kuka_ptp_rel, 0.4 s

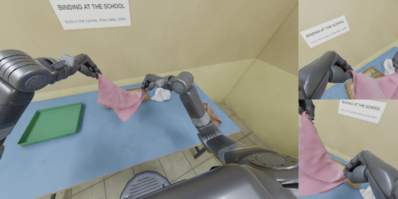R joints 29 24 -13 123 42 -76 29, 484 -109 298, 24 49 -84, 91 18 37, 0, tips 15 43 124, 21 51 126, 3 52 126, -13 47 121, -27 49 110. L joints 65 39 -40 121 48 -77 54, 497 86 419, 32 -39 -86, -89 18 -42, 0, tips 14 -40 126, 21 -52 126, 3 -50 126, -12 -47 121, -28 -49 109. Torso joints 371. Base. Camera 70 -22 664, 66 -19 -73, -27 -96 0

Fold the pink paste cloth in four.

R: PTP_REL {A1 -1.36, A2 -0.92, A3 -0.45, A4 -0.92, A5 -0.22, A6 1.00, A7 0.58}
L: PTP_REL {A1 4.77, A2 -0.91, A3 -0.58, A4 0.25, A5 -0.10, A6 -4.46, A7 -1.54}
L: GRIP(0.3)
